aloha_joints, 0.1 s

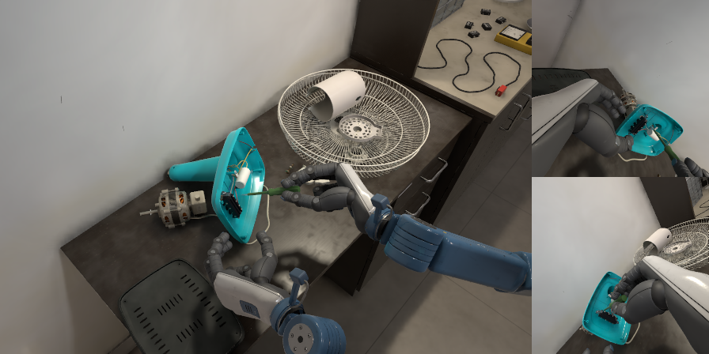R joints 6 17 -40 129 -38 -72 126, 673 -55 943, 80 50 -34, 53 -85 1, 5, tips 21 52 176, 33 75 177, 9 83 178, -14 61 79, -31 60 72. L joints 5 29 -38 124 -23 -54 141, 686 77 874, 68 -69 -25, -66 -72 20, 56, tips 21 -28 177, 34 -105 178, 9 -105 178, -14 -57 94, -30 -56 85. Torso joints 363. Camera 324 402 1636, 45 -48 -75, -72 -69 2
[0.090, 0.503, -0.659, 2.156, -0.406, -0.944, 2.469, 0.41, 0.021, -0.028, 0.177, 0.034, -0.105, 0.178, 0.009, -0.105, 0.178, -0.014, -0.057, 0.094, -0.030, -0.056, 0.085, 0.109, 0.292, -0.694, 2.249, -0.669, -1.255, 2.201, 0.04, 0.021, 0.052, 0.176, 0.033, 0.075, 0.177, 0.009, 0.083, 0.178, -0.014, 0.061, 0.079, -0.031, 0.060, 0.072, 0.363]

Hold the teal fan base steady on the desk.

[0.068, 0.369, -0.633, 2.051, -0.534, -0.961, 2.577, 0.39, 0.021, -0.032, 0.176, 0.034, -0.102, 0.178, 0.009, -0.102, 0.177, -0.014, -0.057, 0.093, -0.030, -0.056, 0.084, 0.109, 0.295, -0.693, 2.249, -0.666, -1.252, 2.202, 0.00, 0.019, 0.062, 0.173, 0.033, 0.075, 0.177, 0.008, 0.073, 0.173, -0.015, 0.062, 0.079, -0.031, 0.060, 0.073, 0.363]
